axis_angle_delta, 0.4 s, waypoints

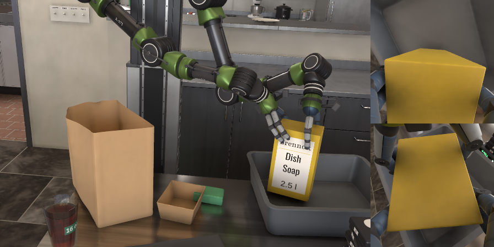R 384 532 238, 25 63 -74, 93 -36 0, 93, tips 0 -54 145, 12 56 146, -12 56 147. L 412 604 230, 4 11 -99, 93 -36 0, 94, tips 0 56 145, 12 -54 147, -12 -54 147. Camera 1626 269 722, -93 -6 -36, -8 100 5

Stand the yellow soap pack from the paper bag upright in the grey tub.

right position: 0.0 -0.2 -1.8; rotation: 0.79 -0.03 0.61 0.2; gripper: 7.9; thumb: 0.0 3.6 -0.4; index: 0.0 -3.0 -0.1; middle: 0.0 -3.0 -0.1
left position: -0.1 -0.1 -1.7; rotation: -0.02 -0.54 -0.84 0.4; gripper: 7.9; thumb: 0.0 -3.5 -0.2; index: 0.0 2.9 -0.2; middle: 0.0 2.9 -0.2
